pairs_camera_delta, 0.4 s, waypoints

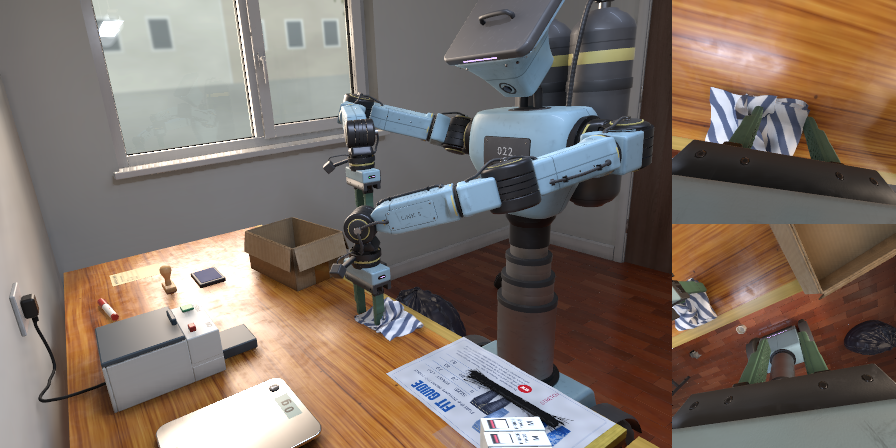R 76 -27 1177, 8 95 29, -36 -24 90, 40. L 76 199 1003, 9 95 29, -51 -21 83, 58. Camera 510, -9 -95 -30

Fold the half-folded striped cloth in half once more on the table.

R: position x=+0 y=+0 z=+0 rotation rx=-0.1 ry=-0.1 rz=-0.1 | L: position x=-3 y=-26 z=+1 rotation rx=+0.5 ry=-0.1 rz=+0.2 grip=-38
